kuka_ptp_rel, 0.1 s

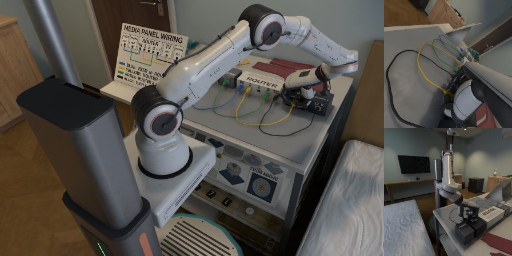R joints 30 57 68 -114 -89 64, 672 -193 34, 18 5 -98, -2 100 5, 1, tips 25 50 154, 26 81 156, 10 64 89, -14 61 80, -31 59 73. Torso joints 545. Base. Camera -373 -469 797, 59 48 -65, 58 -81 -8

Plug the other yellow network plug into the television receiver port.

PTP_REL {A1 0.31, A2 -0.80, A3 1.68, A4 0.77, A5 1.67, A6 -3.16}
GRIP(0.0)
SET_index({index_x 1.0, index_y -0.7, index_z -0.9})
